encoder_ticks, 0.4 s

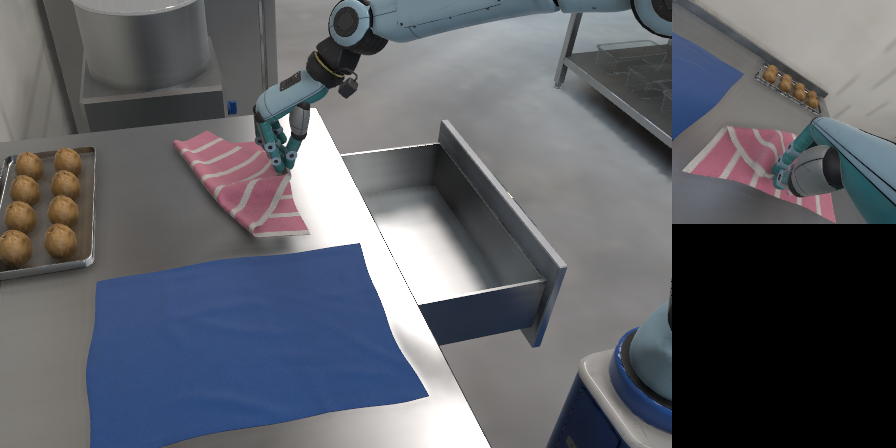R joints -48 12 14 88 29 37 -47, 667 575 911, 0 -1 -100, 23 97 -1, 0, tips 17 51 149, 26 63 150, 2 58 148, -15 57 145, -32 59 130. Camera -235 748 1509, 75 -22 -63, -27 -96 3
1502,2185,2210,3045,2377,2464,1508,0,17,51,149,26,63,150,2,58,148,-15,57,145,-32,59,130

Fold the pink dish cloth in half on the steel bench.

1436,2142,2208,3122,2178,2356,1858,0,24,97,123,22,36,137,5,48,143,-15,57,145,-32,59,130
